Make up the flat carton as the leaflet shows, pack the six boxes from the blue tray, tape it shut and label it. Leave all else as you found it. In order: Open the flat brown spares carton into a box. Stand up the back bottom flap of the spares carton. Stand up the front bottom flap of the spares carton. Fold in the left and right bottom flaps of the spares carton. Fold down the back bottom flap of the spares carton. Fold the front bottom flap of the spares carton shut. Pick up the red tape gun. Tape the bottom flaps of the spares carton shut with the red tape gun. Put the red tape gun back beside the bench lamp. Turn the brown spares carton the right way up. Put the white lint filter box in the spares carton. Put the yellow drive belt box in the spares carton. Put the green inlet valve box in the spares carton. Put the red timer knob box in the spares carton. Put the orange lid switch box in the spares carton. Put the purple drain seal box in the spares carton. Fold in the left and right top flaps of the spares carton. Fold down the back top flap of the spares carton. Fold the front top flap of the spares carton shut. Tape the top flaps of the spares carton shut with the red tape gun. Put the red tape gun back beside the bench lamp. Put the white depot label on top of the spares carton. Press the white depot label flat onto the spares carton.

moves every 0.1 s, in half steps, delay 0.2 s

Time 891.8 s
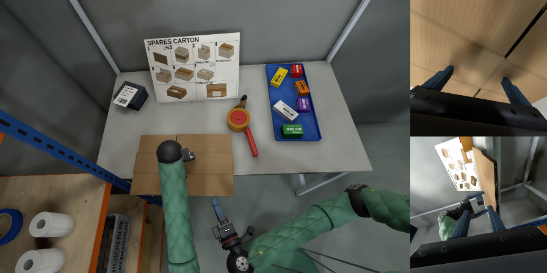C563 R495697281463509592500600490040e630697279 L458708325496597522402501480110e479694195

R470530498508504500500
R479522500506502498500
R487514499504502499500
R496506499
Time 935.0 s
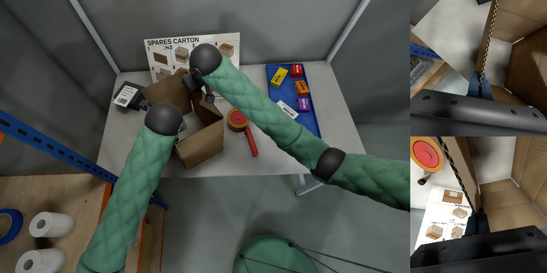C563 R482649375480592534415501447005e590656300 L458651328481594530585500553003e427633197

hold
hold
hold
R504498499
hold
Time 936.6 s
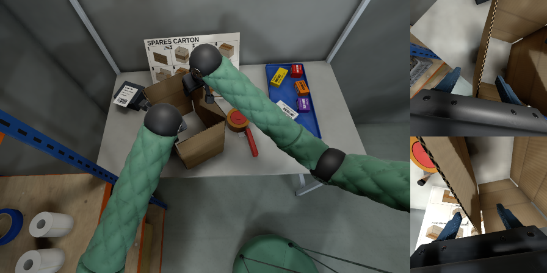C563 R482649375479592534415500448080e589657299 L458651328482593531585499552080e427633197

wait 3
R502484499 L504482499
R502468499 L504464499
R503450497 L502444499e498488521
R507440494 L503434503
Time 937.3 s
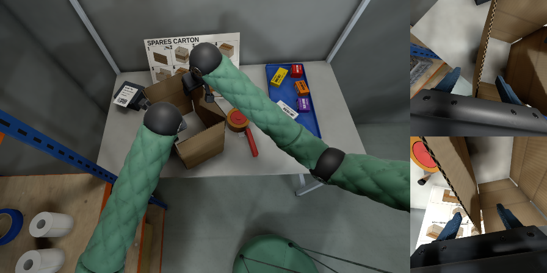C563 R482647375479592534415500448080e589656299 L458649328482593531585499552080e427633197

R512448476501500502500 L500440523495500497500
R519468455503500503500 L495460543490500494500
R524486444505502503500 L491478558485502492500
R525496441507502502500 L487492564483502492500
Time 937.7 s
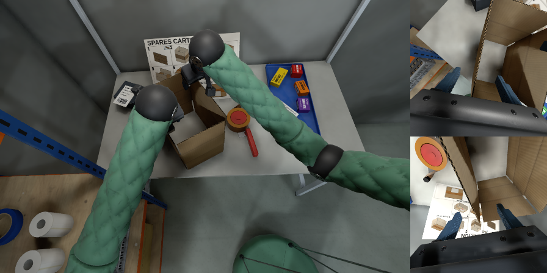C563 R483637371478591534415500448080e587654301 L458637331484594529585499552080e426629203

R524498437507502504500 L486494570483500490500
R524500437 L486494568485500490500e515462583
R524500437505500503500 L485496566485500492500e506448579
R523498435505502505500 L484496569485500492500
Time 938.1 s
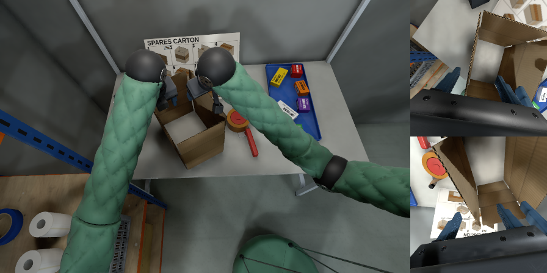C563 R488636358476589539414500449080e592660294 L454636346491598517586499552080e429623219

R518498433505502503500e518516474 L488496570485502490500e513436584
R511498435502500501500 L490496567485502492500e515432583
R503500435 L490494569486500494500
R498502432 L499498569488500493500
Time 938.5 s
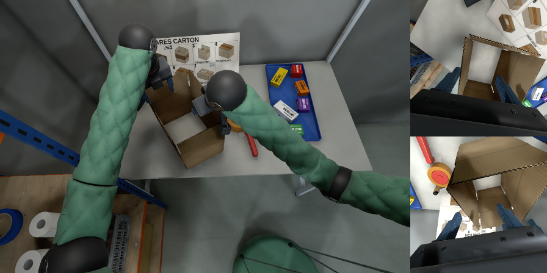C563 R492636344475587543414500449080e598665287 L450636361498600504586499551080e430612235

R495502431 L503498572490500493500
R494502427 L504500574490500493500
R496508433 L505504569488502495500
R496516441 L506508567490502494500
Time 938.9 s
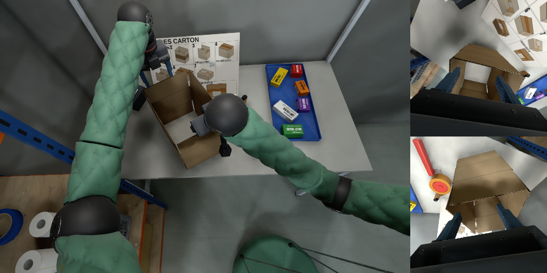C563 R491637329475587543414500449080e598668280 L449636377505600494586499551080e437602253

R497530468 L507524542495500497500
R497538490 L507540510
R499532502 L505538495
R500520500 L502524493
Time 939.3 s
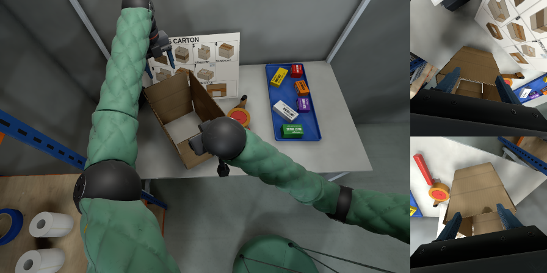C563 R490642320475587542414500449080e599671272 L450641388508599488586499551080e449594268

R502506499 L503510495
R502500499
hold
hold
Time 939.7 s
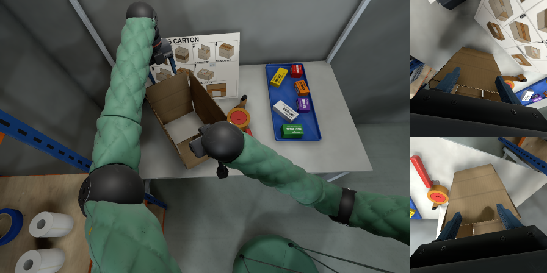C563 R489647320475587542414500449080e601672271 L450646388508599488586499550080e450597267

hold
hold
hold
L503496495
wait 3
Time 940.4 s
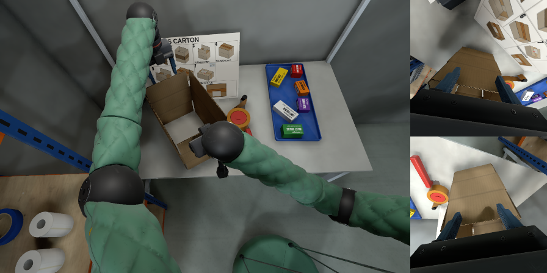C563 R489647320475587542414500449080e601672271 L450646387508599488586499550080e449597266

R496498509 L509496489
R490498517 L515496479
R488498522 L516498475
R488498522499500498500 L515496473498500499500
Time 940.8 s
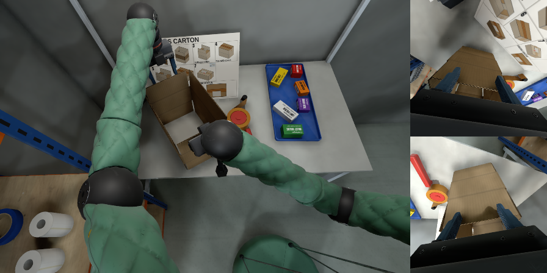C563 R488647322474587542414500449080e601672271 L451646386508599488586499551080e449598266

R488498522498500499500 L515496473
R488498524e480488526 L515498473
R488500524498500499500 L517502472498500499500
R489504526 L519504472
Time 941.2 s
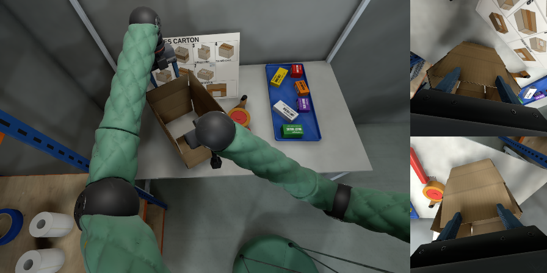C563 R485647327475588541414500449080e598670274 L454646381508599488586499550080e446601261

R489506526498500501500 L518508474498500499500
R488508524498500501500 L518512474e495498497
R488512524 L516514477498500499500e489486497
R490514524499500498500 L512514476498500499500
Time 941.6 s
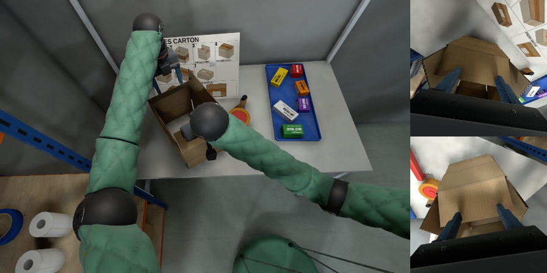C563 R482648332476589539414500449080e595669277 L457648375509599486586499550080e444606257

R491518521498500499500 L514518475
R493522521498500499500 L517520479498500499500
R495524518 L515522481
R496524514498500501500 L514524482498500499500
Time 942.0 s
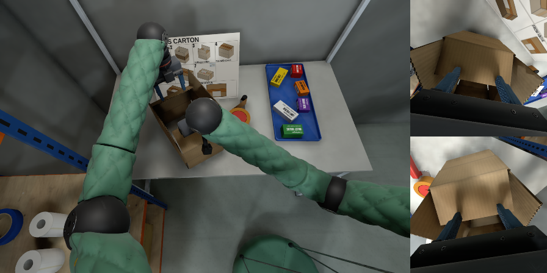C563 R480652337477590538414500449080e593667279 L459651371509599485586499550080e441606253

R495522512498500499500 L512526482
R496522509498500499500 L508526483498500499500
R498524507498500499500 L507528488498500499500
R497524505 L507528490498500499500
